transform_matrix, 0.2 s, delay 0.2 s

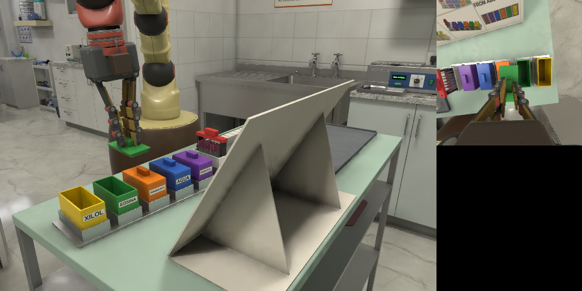R 286 -645 1030, 8 7 -99, -49 -87 -10, 13. Base. Camera 654 -1190 1226, -28 90 -32, 95 30 0
matrix: 0.869 -0.490 0.076 0.286 -0.494 -0.867 0.067 -0.645 0.033 -0.096 -0.995 1.030; gripper: 0.013
base: 0.000 0.000 0.000

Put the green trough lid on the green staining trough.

matrix: 0.894 -0.441 0.077 0.276 -0.446 -0.893 0.062 -0.690 0.041 -0.090 -0.995 0.985; gripper: 0.007
